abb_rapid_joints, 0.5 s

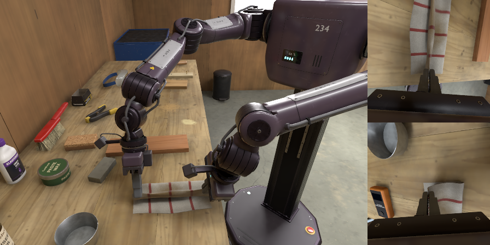R joints 90 17 -115 43 -51 24 -12, 711 -155 49, 23 27 -94, -62 -70 -35, 2. L joints 93 11 -116 62 -48 35 113, 574 -26 53, -13 -46 -88, -59 -68 44, 2. Torso joints 777. Camera 934 250 539, -60 -60 -52, -70 71 -1
T_ROB_R: MoveAbsJ [90.2,17.0,-115.2,43.2,-50.9,23.9,-12.1], vmax, fine, tool0;
T_ROB_R: g_MoveTo 2.4;
T_ROB_L: MoveAbsJ [92.9,11.1,-116.0,61.9,-47.5,35.4,113.3], vmax, fine, tool0;
T_ROB_L: g_MoveTo 2.2;
Set_torso [777.0];

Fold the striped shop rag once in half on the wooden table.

T_ROB_R: MoveAbsJ [86.2,9.1,-118.2,30.6,-48.7,28.6,-12.9], vmax, fine, tool0;
T_ROB_R: g_MoveTo 0.0;
T_ROB_L: MoveAbsJ [90.1,9.5,-118.3,55.4,-46.2,38.0,109.8], vmax, fine, tool0;
T_ROB_L: g_MoveTo 0.1;
